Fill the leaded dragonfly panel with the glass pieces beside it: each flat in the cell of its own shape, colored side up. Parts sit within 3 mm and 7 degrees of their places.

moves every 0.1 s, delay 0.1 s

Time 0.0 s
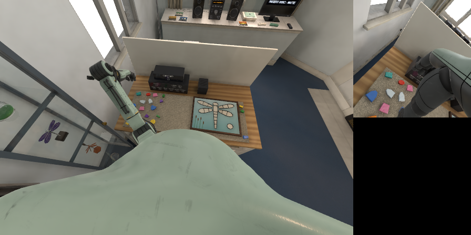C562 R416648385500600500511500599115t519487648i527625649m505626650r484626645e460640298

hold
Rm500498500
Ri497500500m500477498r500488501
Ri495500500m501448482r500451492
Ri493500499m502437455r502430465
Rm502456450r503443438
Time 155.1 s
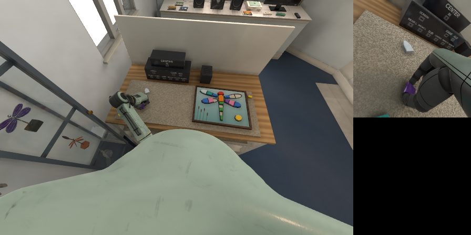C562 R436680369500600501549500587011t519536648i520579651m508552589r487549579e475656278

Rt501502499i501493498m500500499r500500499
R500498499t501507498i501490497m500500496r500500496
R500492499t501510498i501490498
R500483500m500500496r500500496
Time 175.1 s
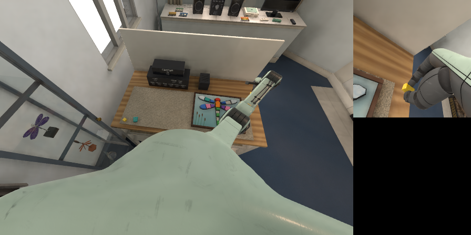C562 R640671393516598493542500591003t519540649i521573650m508553580r487550571e562617307

R500483500e500479500
R499490500e500484500
Re500494500
hold
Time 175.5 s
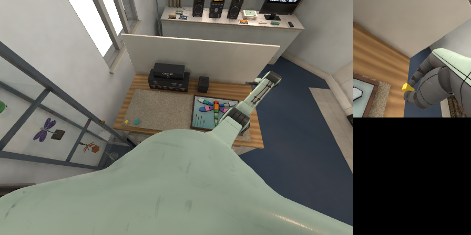C562 R640672393516598493542500591003t519540649i521573650m508553580r487550571e562616307

hold
hold
hold
R494495495500494500500
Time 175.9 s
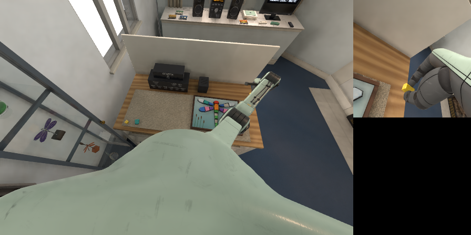C562 R640673393516598493542500591003t519540649i521573650m508553580r487550571e562617307

R486494490500488500500
R474500483500479500500t502505499
R464508477500470501500t502506498i501494498
R458515472500464501500t501507498i501493498m500501498r500501498
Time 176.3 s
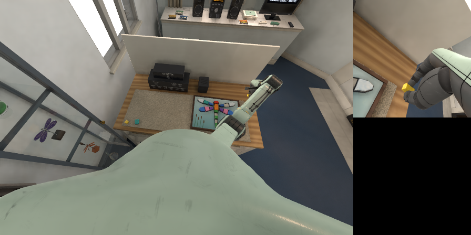C562 R632672387518598497519500598003t520540649i521573650m508553580r487550571e559625302

R456518470500462501500t501509498i501492498m500501497
R455521470499461501500i502491497r500501497
R455522471499461502500t501510497m500500498r500501498
R455522471499461502500i501490497m500500498
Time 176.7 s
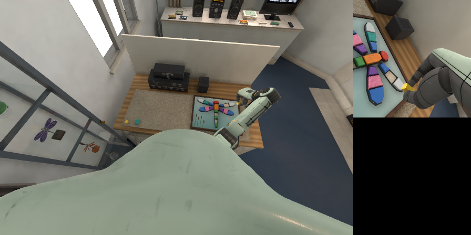C562 R613680375518598507462500593003t520541649i522572650m508554578r487551569e554637291

R456522471499461502500i501491497
R456523470499461502500
R456523471499462501500
R458526473499464501500
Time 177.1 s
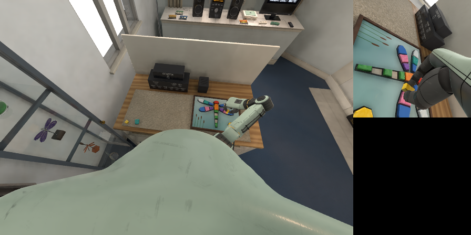C562 R595689364512598515421500562003t520541648i521572650m508554576r487551568e550642287

R462528476499467501500
R473524483499476501500
R485517490498487501500
R494509496
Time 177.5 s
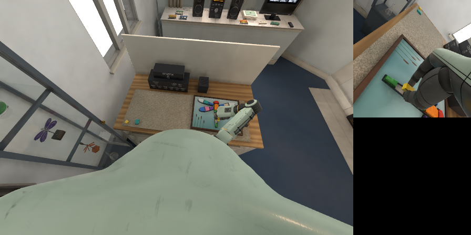C562 R580700354504598518402501520003t520541648i522572650m508554576r487551568e545646285

R499503499499498501500t501508498i501492498r500500499
Rt500505499i500495499
Rt500504499i500496499m500500502r500499501
R499500500m500499503r500499503
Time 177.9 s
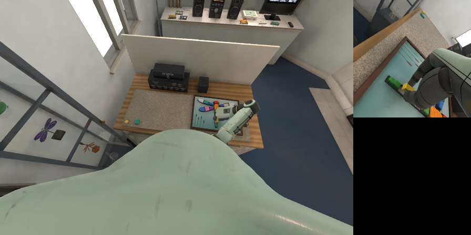C562 R578702353502598517401500515004t520540649i521573650m508554576r487551567e544645286

R499504501t501504499m500499504r500499503
R498508501r500500503
R499508501
R500507500
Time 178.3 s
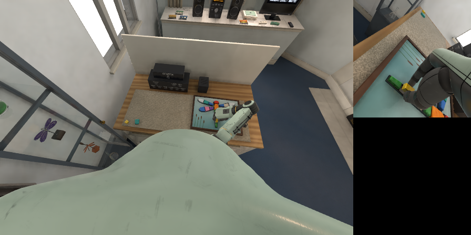C562 R577705353502599517401500515003t520540649i521573650m509553580r487550571e544645286

R500505500
R500505500
hold
R500501500t500503499i500496499
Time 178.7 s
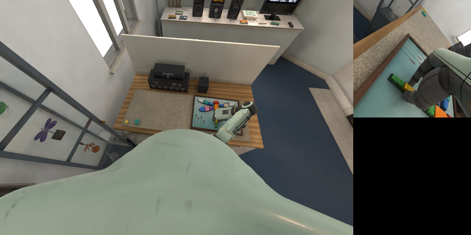C562 R578707353502599517401500515003t520540649i521573650m508553580r487551572e544645286

Rt500501500i500499500
R500500500t500499500i500501500
hold
R500500500t500499500i500501500
Rt500499500i500501500
Rt500498500i499503500
R500499500t500498500i499503500
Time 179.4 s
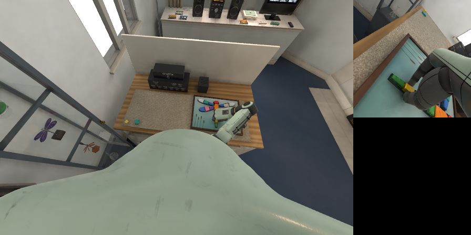C562 R578707353502598517401500515006t520539649i521574650m508553580r487551572e544645286

R500492500
R499484500t500498500m500499503r500499504
R493483502t500499500m500498505r500498505
R484485506t500499500m500498505r500499506
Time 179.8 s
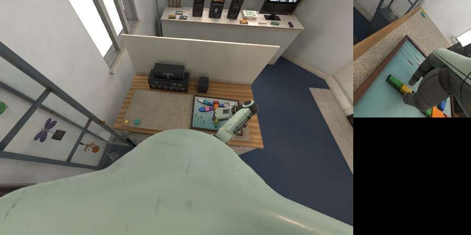C562 R578705353502598517401500515009t520537649i521577650m509553580r487551572e544645286

R467488512500499500500t500496500i500503500m500499504r500499504
R450490518500497500500t500493500i499505500
R440494521500496500500m499501502r500500501
R436497520500496500500t500497500m499501502r500500501
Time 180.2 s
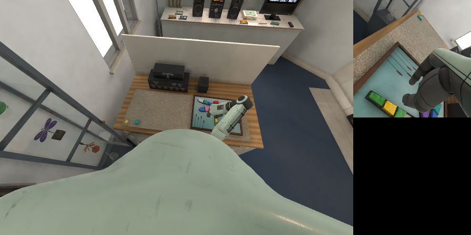C562 R563698358503598517401500513014t519532649i520580650m509550587r487548579e536649286

R436499518500495501500
R436500516500494501500m500501502
R435500514500493501500
R434500513501492501500m500501501
